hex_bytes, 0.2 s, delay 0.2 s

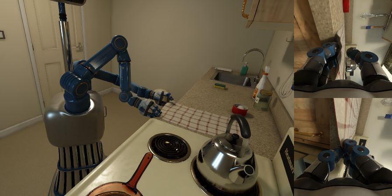R 95 464 837, 89 30 -33, 28 -95 -11, 0, tips 0 -5 115, 17 8 119, -17 8 120. L 194 454 1013, 89 7 -44, 6 -100 -3, 13, tips 0 19 116, 15 -17 118, -16 -16 118. Camera 471, 3 40 92, 100 -8 0

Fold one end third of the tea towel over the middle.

800800800800800800FFF800800800800800800800800800800800800800800800FFF8007DE80180082E7F88008287F3
